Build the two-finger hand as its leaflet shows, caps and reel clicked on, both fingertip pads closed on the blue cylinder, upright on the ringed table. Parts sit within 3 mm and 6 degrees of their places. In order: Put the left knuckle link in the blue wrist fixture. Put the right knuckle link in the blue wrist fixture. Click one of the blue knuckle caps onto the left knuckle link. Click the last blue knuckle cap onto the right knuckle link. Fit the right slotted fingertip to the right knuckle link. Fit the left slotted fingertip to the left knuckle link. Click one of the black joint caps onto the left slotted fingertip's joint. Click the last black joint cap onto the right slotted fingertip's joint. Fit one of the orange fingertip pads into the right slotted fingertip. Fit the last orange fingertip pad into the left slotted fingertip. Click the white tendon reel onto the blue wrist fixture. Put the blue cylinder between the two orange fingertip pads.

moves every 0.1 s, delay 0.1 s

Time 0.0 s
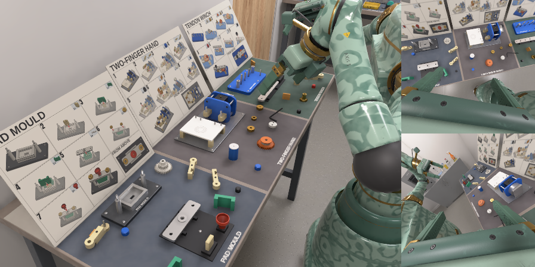C535 R583602548455541421433543561110e652636606 L547600440464586536579508561110e575593362

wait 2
L498499500501498500500
L495499500502495500500
L492499500503492499500
R501499500 L488498500505489499500
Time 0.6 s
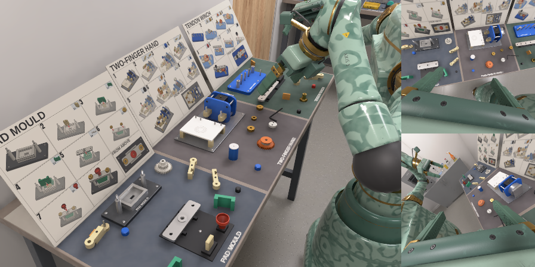C535 R583602548455541421433543561110e652636606 L544600440462585536573505568110e575593362

L484498500507486500500
L481498499508484500500e502499499
L477497498509481500500e502498498
L473496497511478500500e501499499
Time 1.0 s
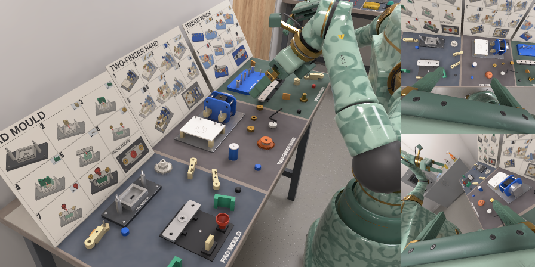C535 R583602548455541421433543561110e651636606 L534599440453581535553494585110e575593362

L469496495513476500500e501501499
L467496493515474501500e502501499
L464496491516472502500e502501498
L461495489518471504500e502500499
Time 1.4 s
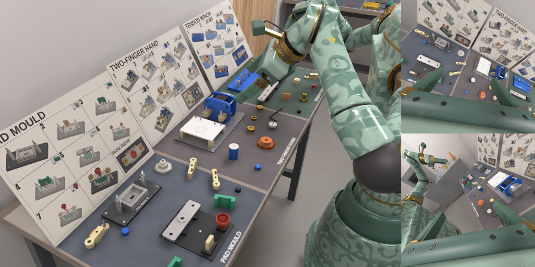C535 R583602548455541421433543561110e652636606 L519597436438573530516474595110e575594362

L459494486519470505500e501501499
L458493482521470506500e502500499
L457492479522470508500e503501497
L458491477523471510500e501501500
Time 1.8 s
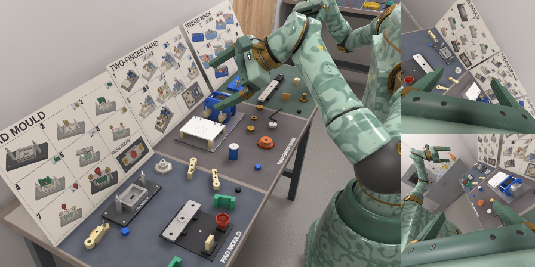C535 R583602548455541421433543561110e652636606 L503595429423560521482449584110e576594362

L458490474524472513500e502502499
L460490472523475515500e503501498
L462490471523477516500e503502497
L465489471524480518500e502500499
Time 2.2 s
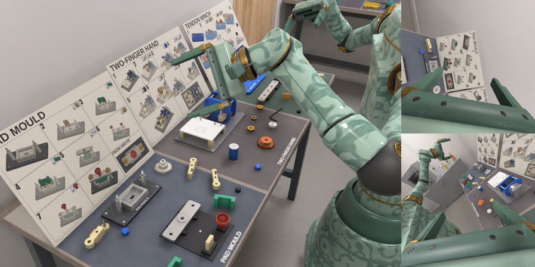C535 R583602548455541421433543561110e652636606 L485591417407538504469419550110e576595361

L469488472522484520500e503500498
L473488473521488521500e503502498
L477490478519493520500e502503498
L480491485517498520500e503502498
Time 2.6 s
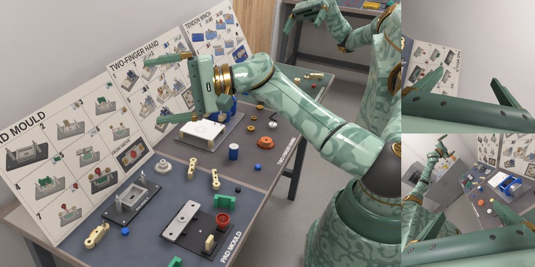C535 R583602548455541421433543561110e651636606 L472587406401509494490402516110e577595361

L484491499512506519500e500502500
L490490521505517516500e499501501
L497491543497525512500e497501502
L504494557490530508500e496500503
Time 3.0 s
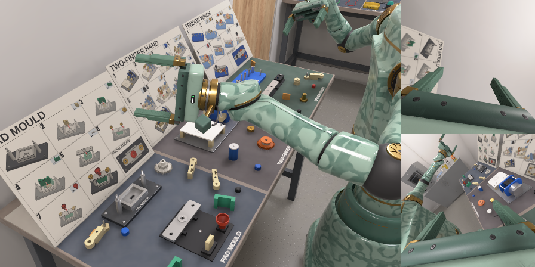C535 R583602548455541421433543561110e652636606 L467582417403485521517402508110e577596361

L512499561486531506500e493500505
L517507558485531504500e493499505
L518519555484530500500
L517533550484528493500
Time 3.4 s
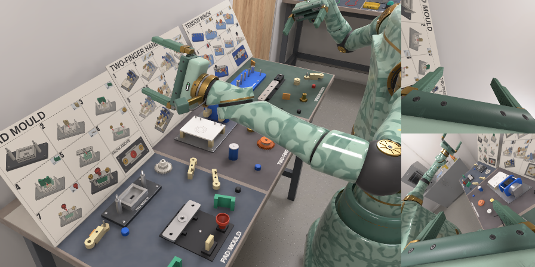C535 R583602548455541421433543561110e651636606 L473588442423493563525405520110e573595363

L515547543484526486500e485498513
L512557532484521480500e482500516
L509568520481515475500e482498517
L508570507478509472500e483495517
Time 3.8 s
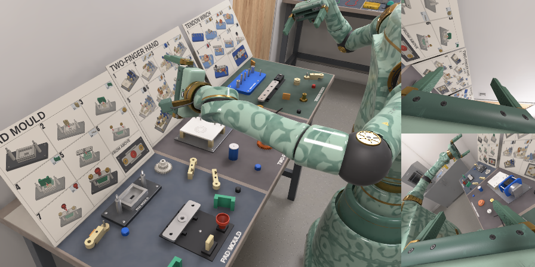C535 R583602548455541421433543561110e652636606 L477611453445527579506407536110e566595370

L506567493476503472500e483494518
L505562480474497473500e484493518
L504556470473491474500e485492518
L502547462472487476500e487491518
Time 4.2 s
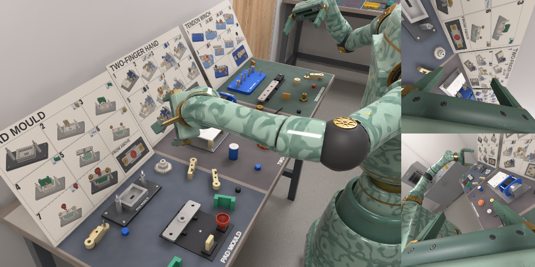C535 R583602548455541421433543561110e652636606 L479639446464572560469431565110e560592377

L501536456473483480500e489492516
L500526452473480484500e489493516
L499517451474478487500e490493516
L499508453476477490500e492492515
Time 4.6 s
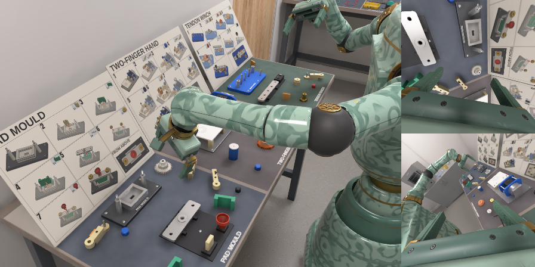C535 R583602548455541421433543561110e652636606 L480652426476596518435471570110e556589383

L500501455478477493500e492493514
L501495458479477496500e493493513
L501492464481479499500e494492512
L500489469483481500500e495493512
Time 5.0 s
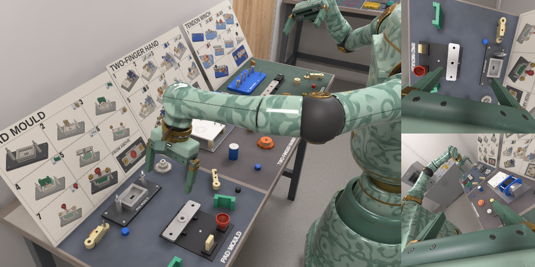C535 R583602548455541421433543561110e652636606 L480650406485596477411497545110e553586388

L501488474486483501500e496494510
L501488478488485502500e498496507
L502489482490487502500e498497506
L502491487492490502500e498498505
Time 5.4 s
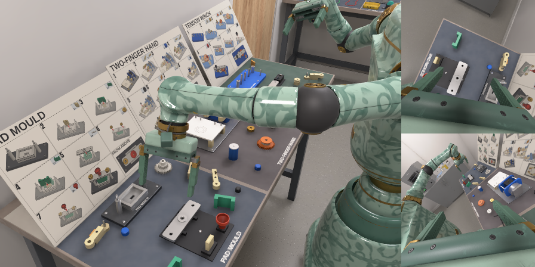C535 R583602548455541421433543561110e652636606 L480645397490590459403500525110e552584392

L501493491494493502500
L500495494496496501500
hold
hold
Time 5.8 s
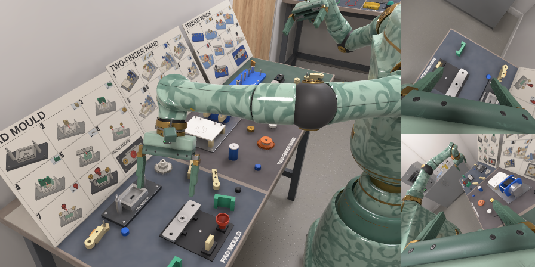C535 R583602548455541421433543561110e652636606 L480644395491588454402500519110e551584393

hold
R506507508503504500460
R511515518507508499460
R516520526509510498460
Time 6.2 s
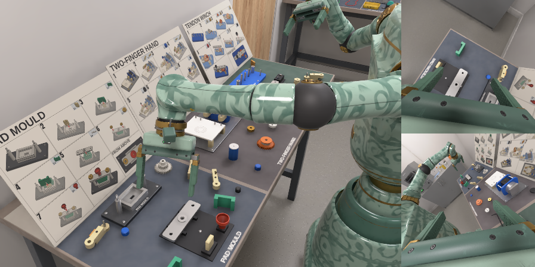C535 R585606552450545426438541567080e658636606 L480644395491588454402500520110e551584393

R519524531510512497460
R520527532511513496464e541504492
R521528534512513495500e538505489
R522527535512512495500e536504487
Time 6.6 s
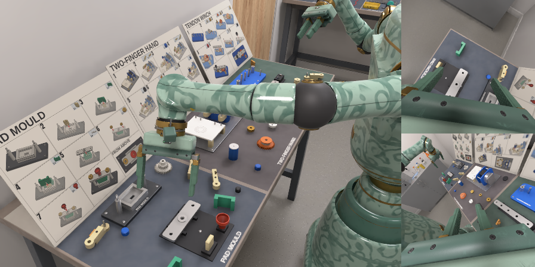C535 R595619568440560447456530585034e676638603 L480644395491588454402500520110e551583393

R523528536512513494500
R523528536511513493500 L501499500
R524529536511513492500
R525530537511513491500
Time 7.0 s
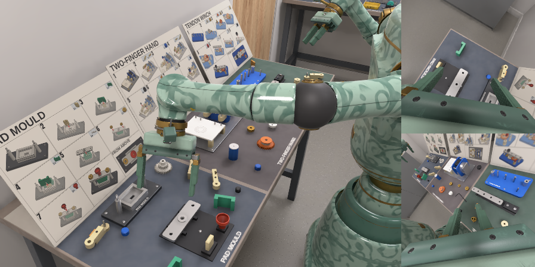C535 R605631584438572470476519595034e692639596 L481644395491588454402500520110e551583393

R525529537510513491500
R526529538509513490500
R527530538509512489500
R527530538509512489500e520494487
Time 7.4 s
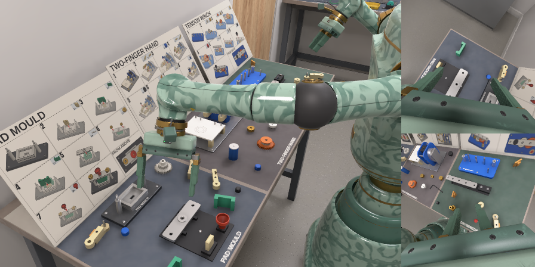C535 R614643599444582489494510599034e704636589 L481644395491588454402500520110e551583393

R526529536508512489500e516495489
R522528529506510490500
R516528521504507493500
R510529513502504496500
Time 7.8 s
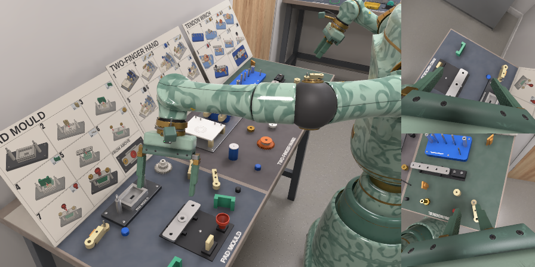C535 R623655612455589503509501600034e710635584 L481644395491588454402500520110e551583393

R506529506
R503524502
R501518500
R500510500
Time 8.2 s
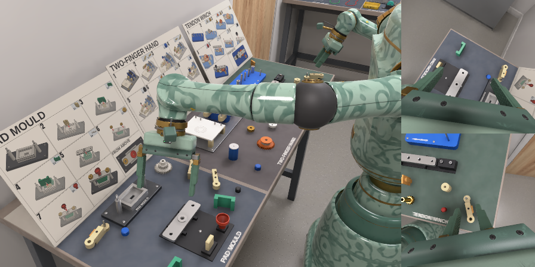C535 R625666613456590504510500600034e711638580 L481644395491588454402500520110e551583393

R500505500
hold
hold
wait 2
R501510499
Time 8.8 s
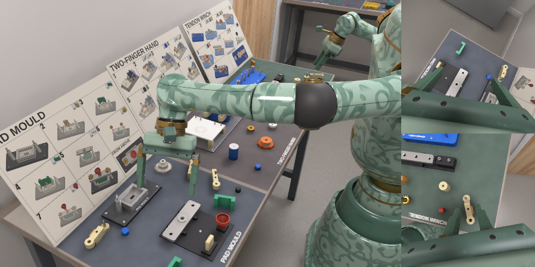C535 R625668613456590504510500599034e711638579 L481644395491588454402500520110e551583393

R501521499e499510490
R501522500e498512489
R501519500
R501513499
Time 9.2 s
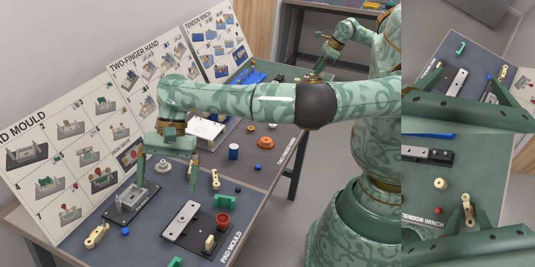C535 R625677613456590504510500599034e710642575 L481644395491588454402500520110e551583393

R501508499
R501503500
hold
hold
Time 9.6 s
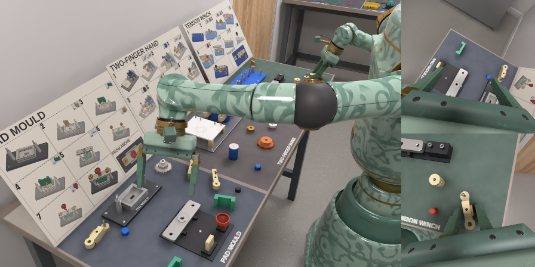C535 R625679613456590504510500599034e711643574 L481644395491588454402500520110e551583393

R500500500500501500466
hold
hold
hold
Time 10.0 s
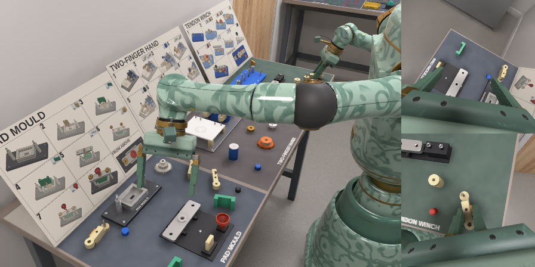C535 R625679613456590505511500599020e710643574 L481644395491588454402500520110e551583393

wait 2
R500488500
R500477500
R500472500
R500472500
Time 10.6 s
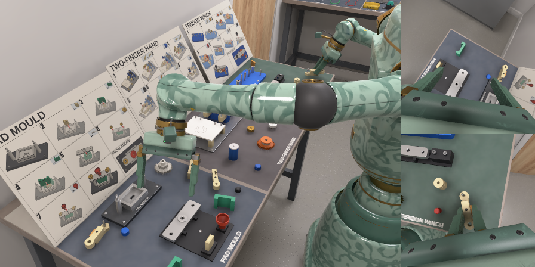C535 R625671613456590505511500599020e711640578 L481644395491588454402500520110e551583393

R500476500
R500481500
R500487500
R500492500
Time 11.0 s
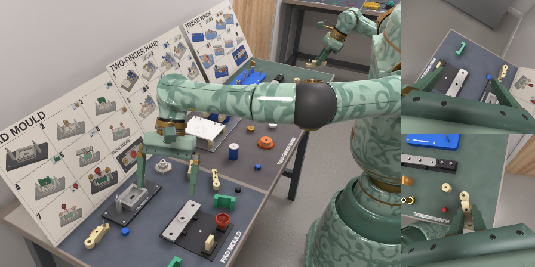C535 R625662613457590505511500599020e711636581 L481644395491588454402500520110e551583393

R500496500
hold
hold
B500501500
B503507496
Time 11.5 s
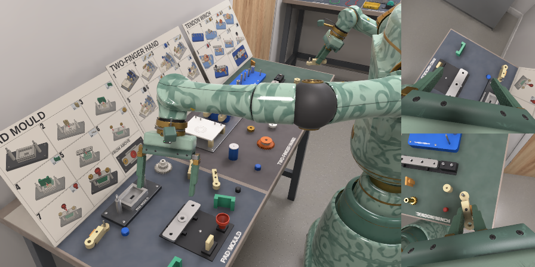C535 R625661613456590505511500599020e711636582 L481644395491588454402500520110e551583393

B507519489
B512531481
B517542475
B520550471
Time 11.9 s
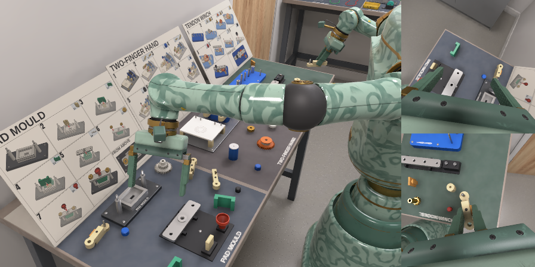C535 R623661604457590507516500599020e708636568 L468644394488588454403500525110e538583388

B521554468
B521553469
B521550471
B518544474
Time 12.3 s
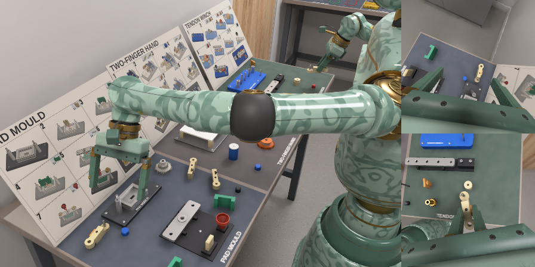C535 R620661590457590511524500597020e700636545 L447644393485588456406500533110e514583382

B514535479
B509523487
B503510494
hold
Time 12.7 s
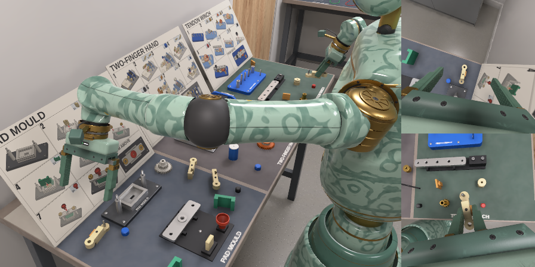C535 R617661581458590513530500595020e696636534 L433644394483588457407501538110e503583379

hold
hold
hold
R488498492500495500500 L500512500504500498460
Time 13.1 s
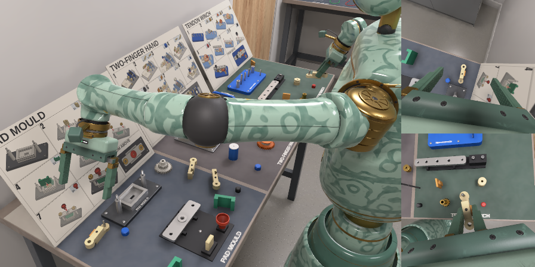C535 R617661581458590513530500596020e696636534 L434644394482588457408500538110e503583379

R475498483500489500500 L501524501508500497460
R464497476500485500500 L500533501510500496460
R458495472500482501500 L500536501512500495460
R457495471500481501500 L501533501511500496500
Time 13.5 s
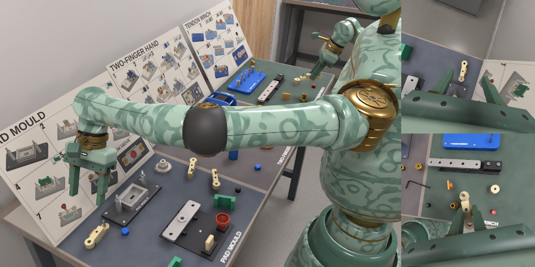C535 R605660573457590506513500599020e690634545 L434655395487594467407501538050e502591378

R456495469499480501500e473493536 L501528501509500497500
R456495469499481501500e467491537 L501521501507500498500
R457495471499481501500e464487537 L501515501505500498500
R459495472499482501500e461486534 L500509500503500499500
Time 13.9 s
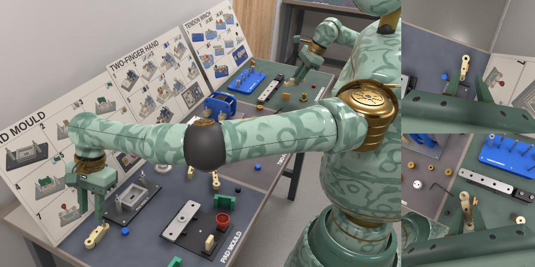C535 R585659560457590493483500599020e676629562 L434666395492597479407500538034e502597378

R462496474499483501500e458492527 L500504500
R462495474499483502500e452508516
R458495472499482502500e444519509 L501500500
R456495470500481501500e439518506
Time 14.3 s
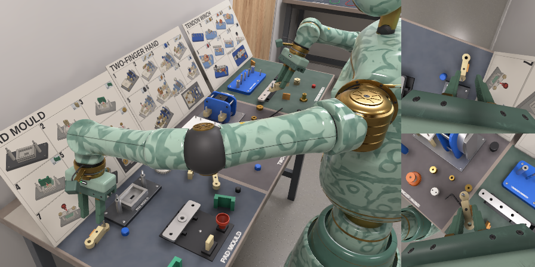C535 R566657547461590480455500589020e655630570 L434668395492598481407500538034e503598378

R456495470500480501500e437514502
R456494470500480501500 L500500499
R456494470499481501500
R457495470499481501500
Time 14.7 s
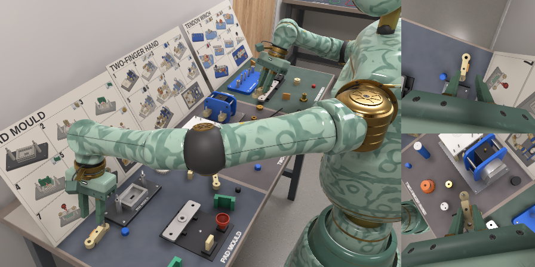C535 R547655534469590470431500572020e628634570 L434668395492598481407500538034e502598377

R457495470500481501500
R457495470500481501500
R457495470500481501500e447492480
R458494471499481501500e449490477
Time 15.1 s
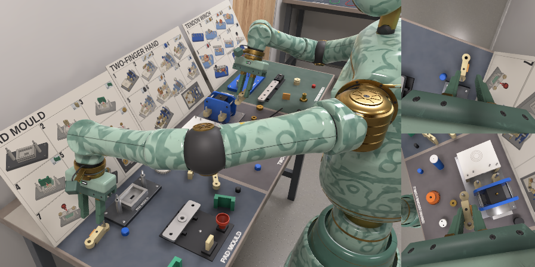C535 R528653521479590462413500549020e604631564 L434668395492598481407500538034e503598378

R461495473499482501500
R470502479500487501500
R481510487500492502500
R490515493
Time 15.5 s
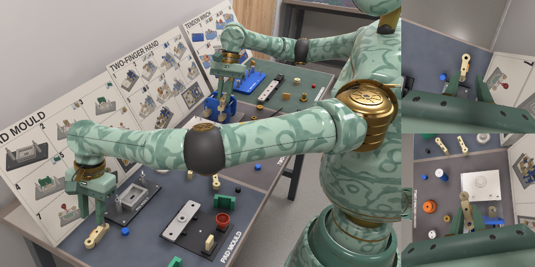C535 R516654513487590459405500532020e589627556 L434668395492598481407500538034e502598378

R497517497500499501500
R500513499
R501507499
R501503499
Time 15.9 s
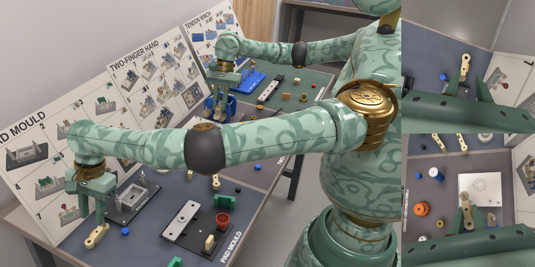C535 R514660512486590458405499530020e589629554 L434668395492598481407500538034e502598378

hold
hold
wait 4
R500498500
hold
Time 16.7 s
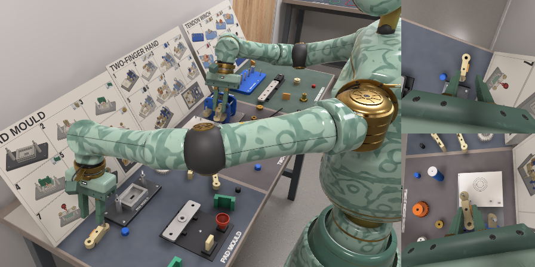C535 R514661511486590458405499530020e589629554 L434668395492598481407500538034e503598378

R501499500
hold
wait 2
R501501498
R501503496
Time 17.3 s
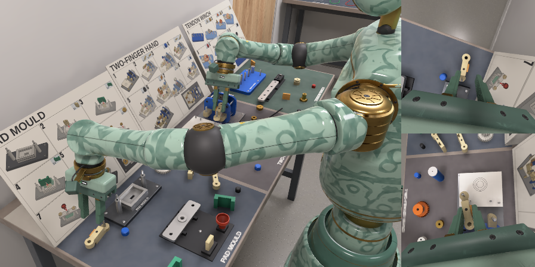C535 R514661511486590458405499530020e589630554 L434668395492598481407500538034e503598378

R501504496
R501506498
R501507499
R501507499
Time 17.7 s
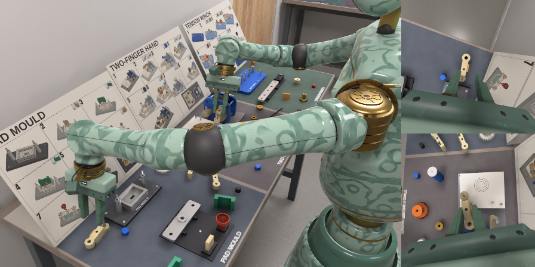C535 R514664510486590458405499530020e590631554 L434668395492598481407500538034e503598378

R501506500
R501506500500500499500
R501506500
R501506500
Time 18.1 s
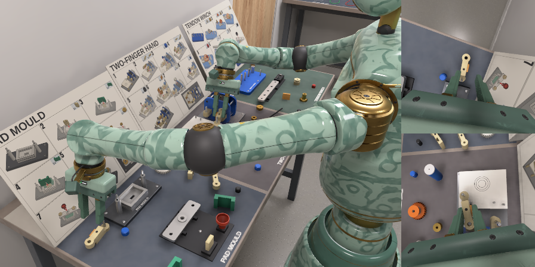C535 R514666510487590458404500530020e590632553 L434668395492598481407500538034e502598378

R501506500
R501506500
R501506500
R501507500
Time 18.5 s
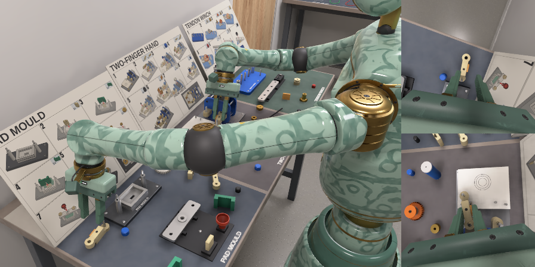C535 R514669510487590458405500530020e590633553 L434668395492598481407500538034e503598378

hold
R501506500
R501505500
hold
hold
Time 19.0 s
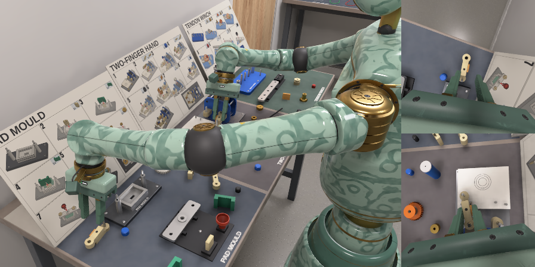C535 R514669510487590459404499530020e590633553 L434668395492598481407500538034e503598378

R501503500 L501510494500499500500
R501502500499500500515 L503520488500498500500
R501502500499500500510 L502524490
L501522497
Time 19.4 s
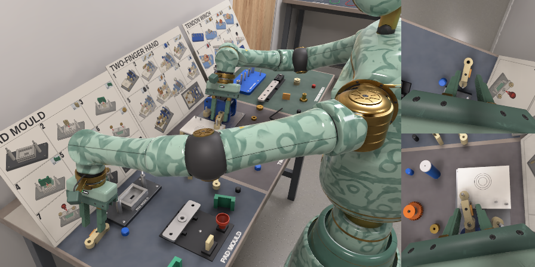C535 R514669510487590458404500530030e591633553 L435675392492598480407500536034e503601377

L501517500
R500497500 L501510500
R500485500
R502474497500501500505 L501500500500500500466
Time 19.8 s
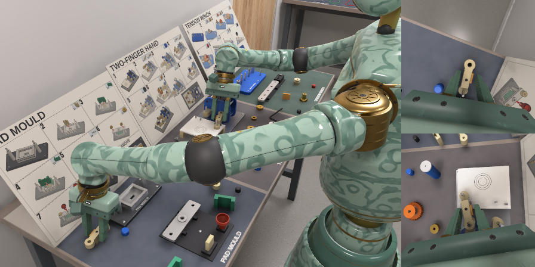C535 R514667510487590458404500530030e590632553 L435681392492598480407500536034e503604378

R508476486500505500500
R515484474500510500500
R520491465500515499500
R522495459500517499500e505512495
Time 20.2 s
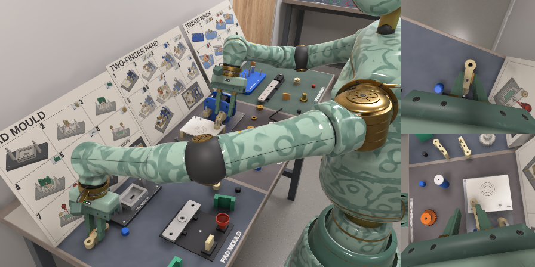C535 R520659500481590461410500543035e592633553 L435681392492598480407500536019e503604378

R523497456499517500500e501505497
R523497458499516500500e497497499
R520498466499514500500e493494499 L500500500
R514498476499510500500e493494498
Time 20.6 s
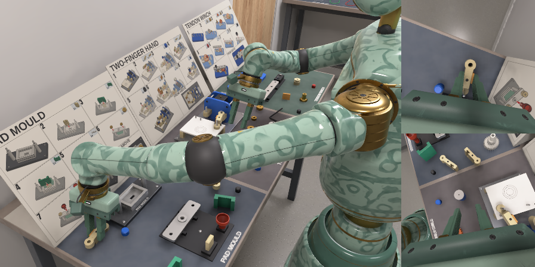C535 R529658483472590466423500564035e591633553 L435681392492598480407500536019e503604378

R507499487499505499500
R502499496
hold
R500500500500500500500
R500500500
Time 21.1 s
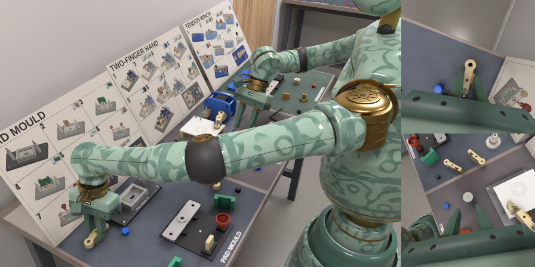C535 R531658479471590466426501567035e589633552 L435681392492598480407500536019e503604378

R502500498 L501497499
R506501490500504500500e496497498 L501485499
R511502480501508500500e490494495 L500470500
R516503471501512500500e484490491 L502456504
